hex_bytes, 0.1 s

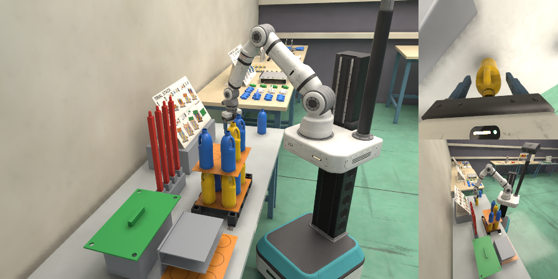R 100 751 1670, 0 100 0, 84 0 54, 80. Base. Camera 868, -2 43 90, 100 5 0

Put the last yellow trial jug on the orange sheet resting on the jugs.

80080182D80080080045F800800800
